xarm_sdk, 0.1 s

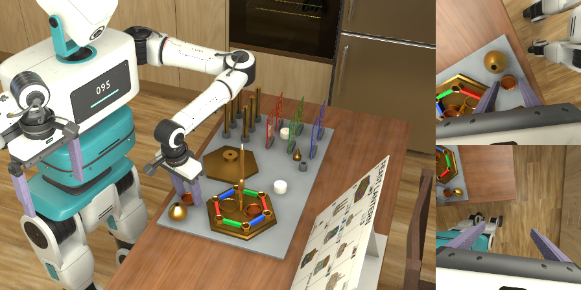R 274 -291 1167, 0 0 -100, 0 -100 0, 128. L 341 85 906, 2 22 -97, -99 11 0, 56. Base. Camera 1096 -835 1997, -46 65 -61, 82 57 -1
right.set_servo_cartesian([274.2, -290.6, 1167.3, 180.0, 0.0, 0.0])
right.set_gripper_position(850)
left.set_servo_cartesian([340.7, 85.1, 905.8, 180.0, 12.9, -96.1])
left.set_gripper_position(371)
base.move(0.0, 0.0, 0.0)

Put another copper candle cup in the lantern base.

right.set_servo_cartesian([274.1, -290.9, 1167.1, 180.0, 0.0, 0.0])
left.set_servo_cartesian([340.5, 85.0, 906.0, 180.0, 13.0, -96.1])
left.set_gripper_position(344)
base.move(0.2, 0.0, 0.0)
